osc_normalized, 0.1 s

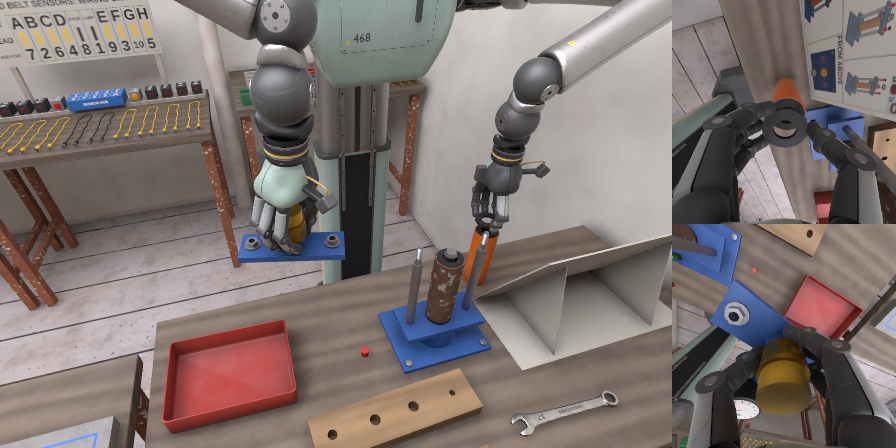R 453 -274 339, -7 -4 -100, 51 -86 0, 37, tips 0 -30 145, 23 9 147, 0 25 146, -23 16 147. L 350 181 195, 0 0 -100, 96 -28 -1, 49, tips 0 35 144, 23 -18 146, 0 -32 146, -23 -24 147. Base. Camera 927 -318 734, -76 19 -62, 26 96 -3

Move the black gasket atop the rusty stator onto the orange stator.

[0.002, -0.002, -0.001, 0.000, 0.000, 0.000, 0.64, 0.000, 0.000, 0.000, 0.000, 0.000, 0.000, 0.000, 0.000, 0.000, 0.000, 0.000, 0.000, 0.001, -0.003, -0.006, 0.000, 0.000, 0.000, 0.47, 0.000, 0.000, 0.000, 0.000, 0.000, 0.000, 0.000, 0.000, 0.000, 0.000, 0.000, 0.000, 0.000, 0.000, 0.000]
